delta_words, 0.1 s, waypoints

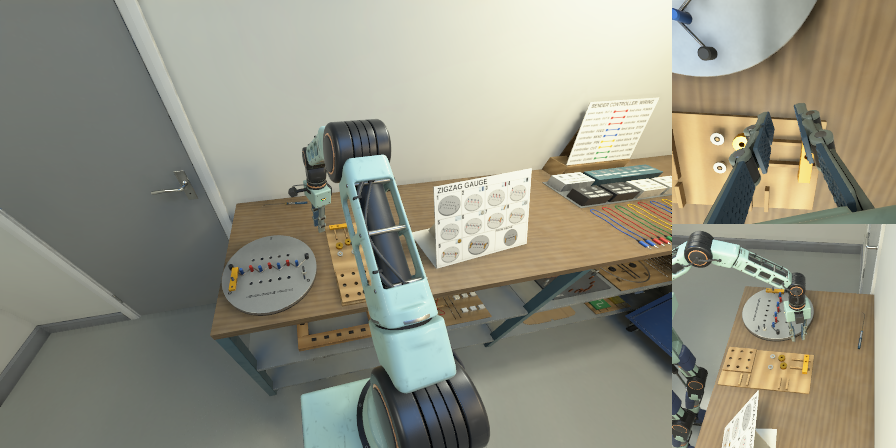R -66 611 640, -1 100 0, -49 0 87, 28. Base. Camera 694, 0 69 72, 100 0 0

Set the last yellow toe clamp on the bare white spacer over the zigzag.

R right 40 away 30 tipaway 1 cw 10 B500500500
